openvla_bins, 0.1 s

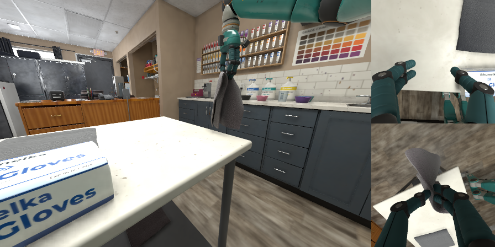R 165 -193 492, 0 97 24, 30 23 -93, 2, tips 0 -13 146, 12 7 149, -12 6 147. L -477 -55 8, -19 87 45, 76 -16 63, 70, tips 0 44 146, 12 -42 147, -12 -43 147. Head -40 14. Camera 1015, 0 -97 -25

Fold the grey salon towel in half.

130 128 130 129 141 131 0 128 128 128 128 128 128 128 128 128 128 128 128 128 128 128 141 128 128 128 128 128 128 128 128 128 128 128
